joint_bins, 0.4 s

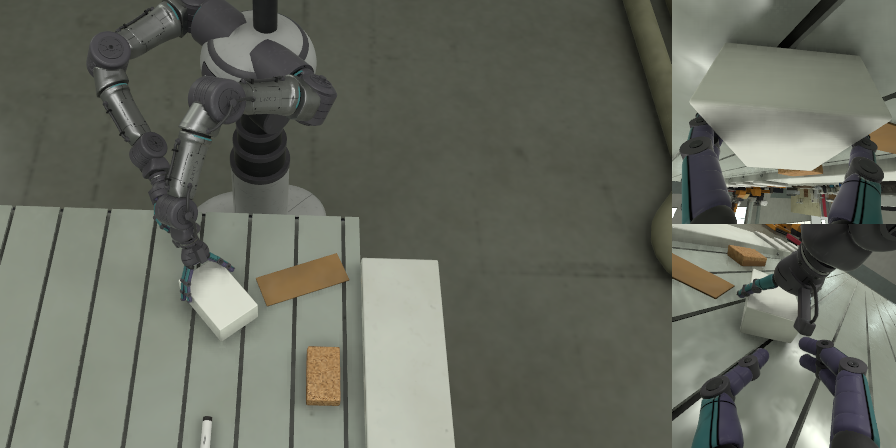R joints 95 5 68 86 -19 10 -2, 380 173 79, 33 90 -29, 86 -16 49, 22, tips 0 -17 96, 8 16 96, -8 16 96. L joints 124 -14 -26 81 -1 -42 -7, 410 301 43, 5 50 -86, -100 9 0, 83, tips 0 56 93, 8 -55 94, -8 -49 96. Torso joints 194. Camera 879 985 1447, -44 -36 -82, -70 71 7

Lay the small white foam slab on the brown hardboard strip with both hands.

128 128 128 128 128 128 128 69 128 128 128 128 128 128 128 128 128 140 129 128 127 127 116 123 255 128 129 128 128 126 127 128 123 125 128
